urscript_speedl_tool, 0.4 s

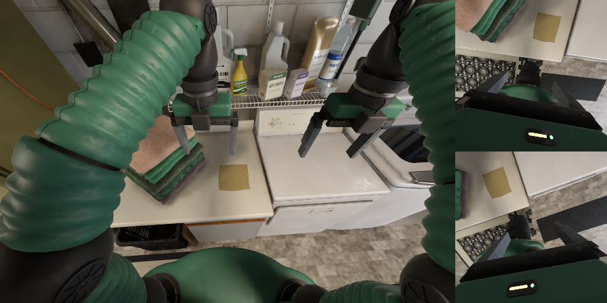R 244 287 247, 0 100 0, 100 0 -3, 110. L -51 296 269, 1 100 0, 100 -1 -3, 110. Base. Head 2 49. Camera 838, -1 75 66, 100 1 0

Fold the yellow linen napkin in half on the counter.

speedl(in_tool([0.000, 0.006, 0.001, 0.01, 0.00, 0.00]), a=5) # right
rq_move(0) # right
speedl(in_tool([0.000, 0.007, 0.000, 0.00, 0.00, 0.00]), a=5) # left
rq_move(0) # left
set_base([0.000, -0.003, 0.002])
set_head([0.00, 0.00])
